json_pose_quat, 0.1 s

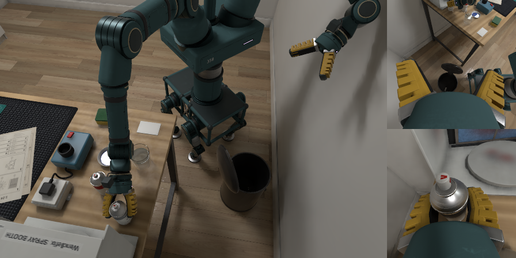R 500 -713 817, 73 -49 -47, -56 -83 0, 47. L 533 -44 1088, -7 -78 -62, -99 12 -4, 87. Camera 805 -652 1585, -46 33 -82, 58 81 0
{"right": {"position": [0.500, -0.713, 0.817], "rotation": [0.151, 0.820, -0.251, 0.491], "gripper": 0.047}, "left": {"position": [0.533, -0.044, 1.088], "rotation": [0.312, 0.589, -0.682, 0.301], "gripper": 0.087}}

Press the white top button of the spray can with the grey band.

{"right": {"position": [0.498, -0.701, 0.843], "rotation": [0.144, 0.823, -0.241, 0.493], "gripper": 0.037}, "left": {"position": [0.525, -0.070, 1.083], "rotation": [0.306, 0.595, -0.679, 0.300], "gripper": 0.049}}
